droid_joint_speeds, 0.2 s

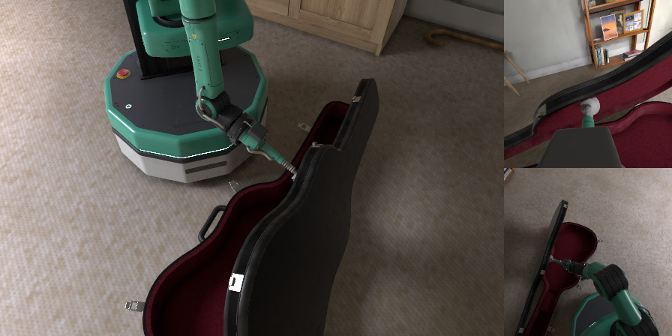R joints -4 29 40 99 -40 -58 17, 589 189 388, 70 60 -38, 60 -79 -13, 40. Torso joints 192. Camera 1090 -82 1153, -58 17 -80, 28 96 0

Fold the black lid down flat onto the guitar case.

[0.50, 0.12, 0.03, 0.05, -0.76, 0.07, -0.08, 0.00, -0.001]
